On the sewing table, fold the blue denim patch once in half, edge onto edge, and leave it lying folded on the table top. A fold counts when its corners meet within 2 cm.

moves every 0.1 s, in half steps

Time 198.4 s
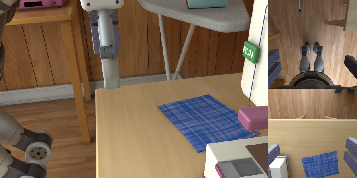C528 R488541338500600500487500599120e455498395 L461511438500600500513500401120e432484490

R500500500500500500460
R504500504500490500460
R510502510500474500460
R515504515500458500500
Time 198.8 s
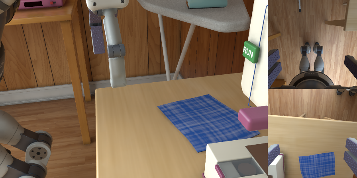C528 R490542340500600500476500597119e455498396 L461511438500600500513500401120e432484490

R517506517500450500500
R519506519500446500460e498500506
R521506521500442498471e498500506
R523506523500440498500e498500506
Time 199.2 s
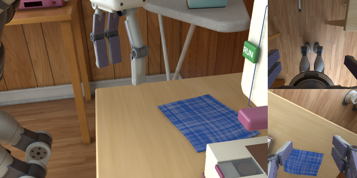C528 R494543343500600500442500581080e454498397 L461511438500600500513500401120e432484490

R523508523500436500500
R525510525500434500500
R527512527500430500500
R527512527500428500500e498500504
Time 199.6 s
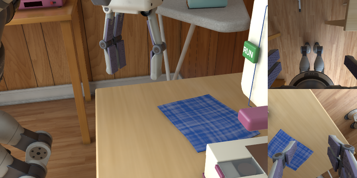C528 R499545348500600500412500547064e453497397 L461511438500600500513500401120e432484490

R527512527500426500500e500502504
R527514527502424498500e500502502
R527514527502424498500
R527516527500424498500
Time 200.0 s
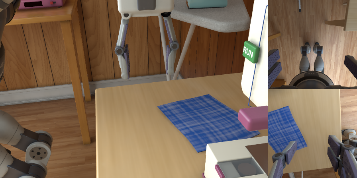C528 R504548353500600500400500497064e454497397 L461511438500600500513500401120e432485490

R529516527500424500500
R529518527500422500500e504504500
R529520527500422500500e506508500
R527520527500426498500e506506500
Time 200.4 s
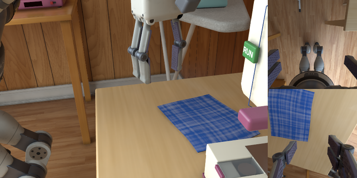C528 R510551359499600500415499447064e454498397 L461511438500600500513500401120e432484490

R525520525502432500500e500498490
R521520521502434500500e487464458
R523522523502432500500e477444421
R527520527500430498500e478448399
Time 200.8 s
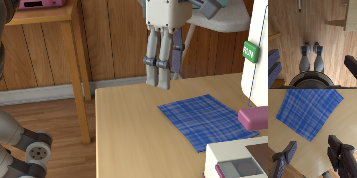C528 R514556363498600500448499414064e453493389 L461511438500600500513500401120e432484490

R529518529500430498500e492474394
R527518527502432498500e502496394
R523518525502436498500e510516396
R523520523502438498500e515536400
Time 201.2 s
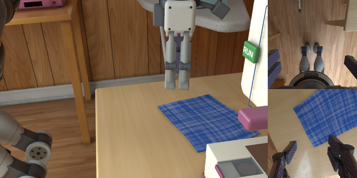C528 R519560368498600499491499400064e453491369 L461511438500600500513500401120e432484490

R521520523502442498500e523554407
R519518519502448498500e527568419
R515514515502460498500e524570437
R514512512500470498500e524572453
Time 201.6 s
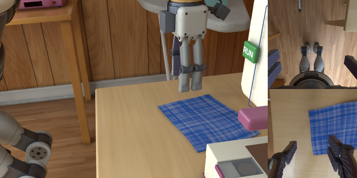C528 R523563372499600500524500403064e458503354 L461511438500600500513500401120e432485490

R510510510500476498500e525578461
R508506504500484498500e519564473
hold
R500502502
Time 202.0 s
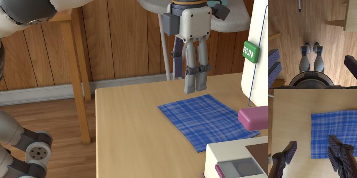C528 R524564372501600500533499405064e461515348 L461511438500600500513500401120e432484490

hold
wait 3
R500500502
hold
R500500502
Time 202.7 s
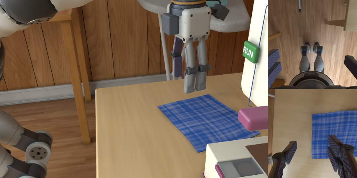C528 R524564373500600500533499406064e461515349 L461511438500600500513500401120e432484490

hold
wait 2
R498522498
R498544498
R500552498
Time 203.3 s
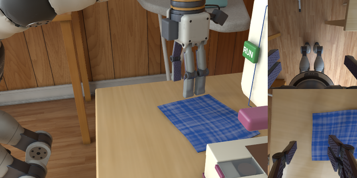C528 R524568373500600500533499406064e461516347 L461511438500600500513500401120e432484490

R500544498
R500532500
R500522500
R500510500
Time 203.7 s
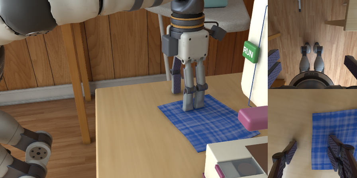C528 R524574373500600499533499405064e461518346 L461511438500600500513500401120e432484490

hold
R500506500502500502500
hold
hold
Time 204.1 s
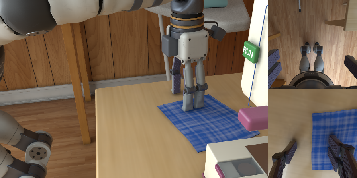C528 R524574373500600499533499405064e461518346 L461511438500600500513500401120e432484490

hold
R481506517502506500500
R463504537502510500500
R450504548502514502500
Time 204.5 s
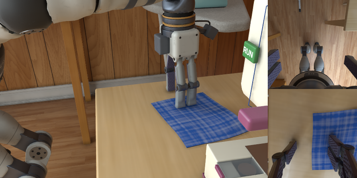C528 R519575377501600499529499404064e460517344 L461511438500600500513500401120e432485490

R450504550502514504500
R452504550502514502500e494496492
R450504550502514502500
R450504548502516502500
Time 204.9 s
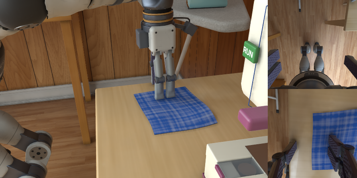C528 R510575386501600499519499402064e459515343 L461511438500600500513500401120e432485490

R452504550500514502500
R466508549490510500500
R480512545478504499500
R491514542470500499500
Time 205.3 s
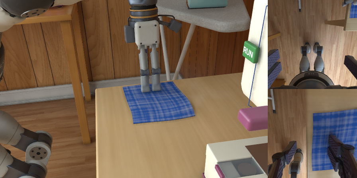C528 R504576395502599488514488402065e460512348 L461511438500600500513500401120e432484490

R495514538466500497500
R495514532466500495500
R495514526466500495500
R497514522466500495500e515508575
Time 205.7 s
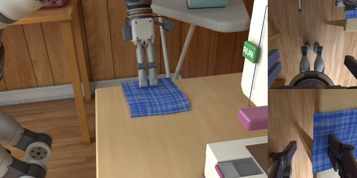C528 R504578401505594465513465407064e464509364 L461511438500600500513500401120e432484490

R497516518466500495500
R500516514466500495500
R498512510468500495500
R500498504480500497500
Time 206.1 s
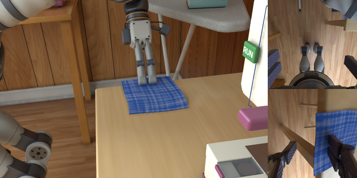C528 R503580403507583445511445418064e465512379 L461511438500600500513500401120e432484490

R502484492
R505482466
R506486448
R506478456
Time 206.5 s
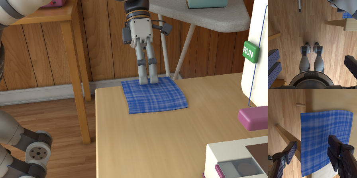C528 R504577396508583444511444418064e465509376 L461511438500600500513500401120e432484490

R503466480498500500500
R500472500
hold
R502498500500500500500
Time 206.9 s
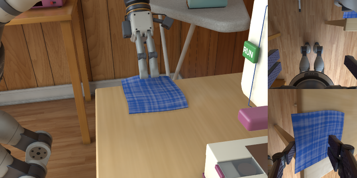C528 R504572396508582444511443418064e463507374 L461511438500600500513500401120e432484490

hold
R500500500
R500500500500500500460
R500502500500500500460
R500500500500500500460
hold
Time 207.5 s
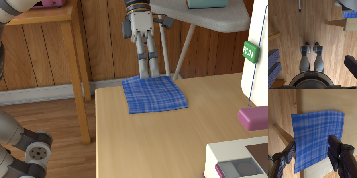C528 R504572395508583444511444418061e463507374 L461511438500600500513500401120e432484490

R500500500500500500460
R500500500500500500460
R500500500500500500479
hold
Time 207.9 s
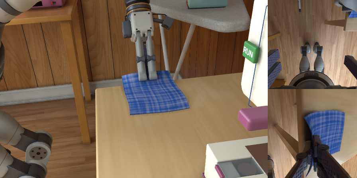C528 R504572395508582444511443418002e463507374 L461511438500600500513500401120e432484490

hold
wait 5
R500502498
hold
hold
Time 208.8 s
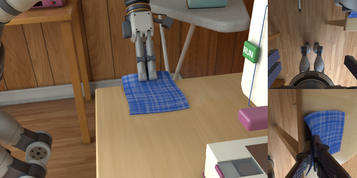C528 R504572395508582444511443418002e463507374 L461511438500600500513500401120e432484490

hold
R500482496514500502500e495496468
R502464490530500505500
R503452478540500505500
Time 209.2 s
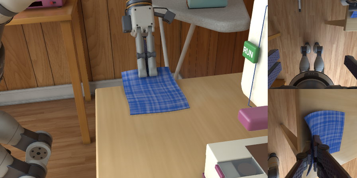C528 R505568394506589455512454412002e462506368 L461511438500600500513500401120e432485490

R505454470540500505500
R505466462540500505500
R508474454540500507500
R508482446540500505500
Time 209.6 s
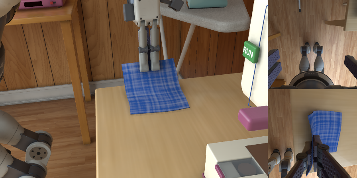C528 R506561386503598481514480403002e457505351 L461511438500600500513500401120e432485490

R508490444538500505500
R508502446538502505500
R508510446540502507500
R508518448540500507500
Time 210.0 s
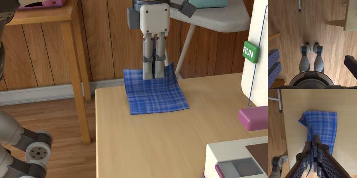C528 R507562376499600507513507401002e452510336 L461511438500600500513500401120e432485490

R508524450540500505500
R505534458538500505500
R505536466536500505500
R503526478524500503500
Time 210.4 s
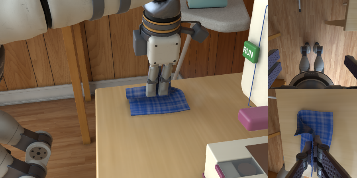C528 R508568368495595532513532406002e448519327 L461511438500600500513500401120e432485490

hold
hold
hold
hold
R500498496498500500534
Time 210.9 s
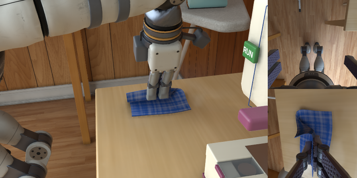C528 R508569367496594534513534407002e447520325 L461511438500600500513500401120e432485490

R502496492494500500500
R502498488486500500500
R503502484480500497500e506496506
R503502478476500495500
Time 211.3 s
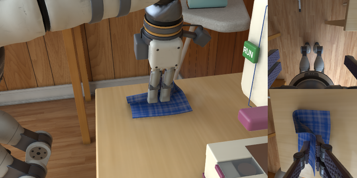C528 R509568365496596526513526404020e448519326 L461511438500600500513500401120e432484490

R507498476472500495500
R520486497470500497500
R535476523470500497500
R553482542476500497500
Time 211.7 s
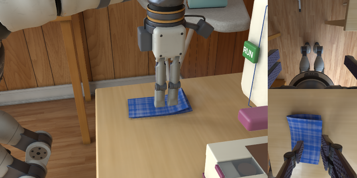C528 R512566364498600508514508401036e452515332 L461511438500600500513500401120e432484490

R558496546484500497500
R543504532492500498500
hold
hold
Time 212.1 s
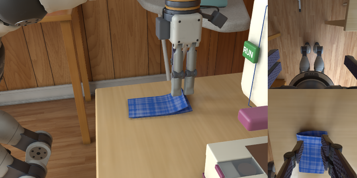C528 R520566370499600500514500401036e459514344 L461511438500600500513500401120e432484490

hold
hold
R498524500
R494544500
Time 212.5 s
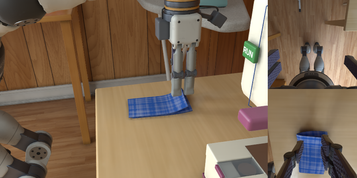C528 R520567370500600500514500401036e458514343 L461511438500600500513500401120e432484490

R494548498
R498534498
R500518500
R500506500
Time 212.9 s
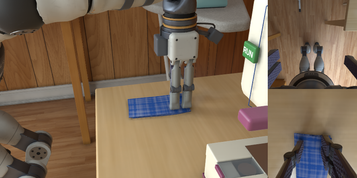C528 R519574370500600500514500401036e458516341 L461511438500600500513500401120e432484490

R494488500
R484472497
R454460494e471486463
R422462489
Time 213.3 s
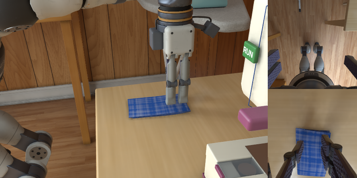C528 R516569370500600500514500401036e456514339 L461511438500600500513500401120e432484490

R402476485
R402494485
R428520489e464520451
R458538495e485532469
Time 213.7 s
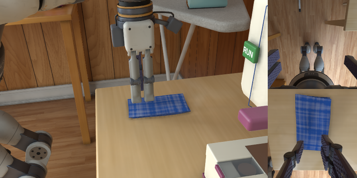C528 R498568367502600500514500401036e445514325 L461511438500600500513500401120e432484490

R482542497e499532484
R494534500
R498518500
hold
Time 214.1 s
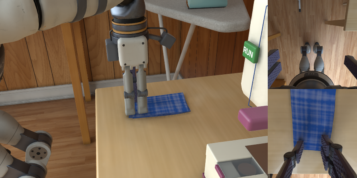C528 R496574367500600500514500401036e445519323 L461511438500600500513500401120e432484490

hold
R500482500500500502540
R498454500500500500540
R490420502500500500540
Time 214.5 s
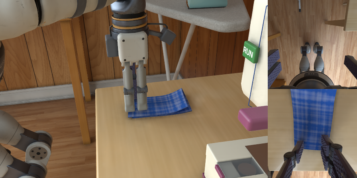C528 R496570367500600500514500401036e444517324 L461511438500600500513500401120e432484490

R476404503500500500540
R460402503500500500540
R450412504500500502532e482480495
R446430504500500502500e486494492
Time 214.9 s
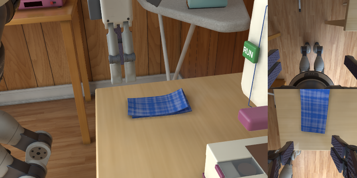C528 R489552367501600500514500401076e441511323 L461511438500600500513500401120e432484490

R450450504e488498492
R468474503
R486490502
hold
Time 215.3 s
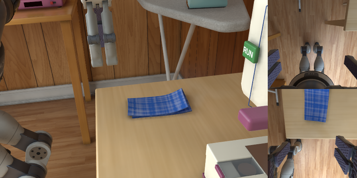C528 R483545368501600500514500401090e439511322 L461511438500600500513500401120e432484490

hold
hold
hold
hold
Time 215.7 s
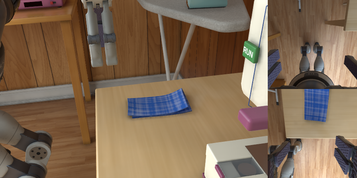C528 R483545368500600500514500401090e439511322 L461511438500600500513500401120e432484490

hold
hold
hold
hold
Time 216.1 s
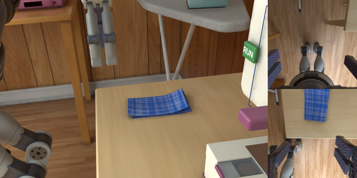C528 R483545368500600500514500401090e439511322 L461511438500600500513500401120e432484490

done
